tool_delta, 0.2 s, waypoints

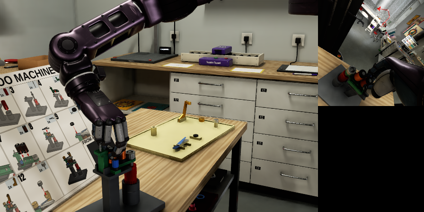R -93 259 617, -1 100 -3, 79 -1 -61, 13, tips 14 26 104, 20 53 105, 5 50 105, -8 35 48, -18 35 44. Base. Camera 402, 0 27 96, 100 0 0

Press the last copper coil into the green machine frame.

R499500504500500500488t499510497i499494498m500494497r500501499l500500500 B500500500
